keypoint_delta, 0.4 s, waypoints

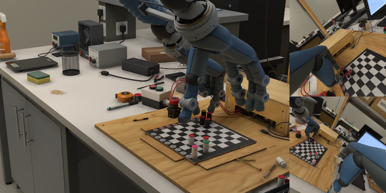R 168 367 960, 0 100 0, 83 0 55, 154, tips 26 -17 196, 37 167 199, 7 168 200, -22 168 194. L 199 528 1373, -1 100 -1, -92 -1 -40, 14, tips 27 -46 198, 28 -103 200, 11 -70 120, -18 -65 106. Camera 583, 0 34 94, 100 0 0

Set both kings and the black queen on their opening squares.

R500500500 L499512499513501506494500498t499491500i500505500m500501501r499500500
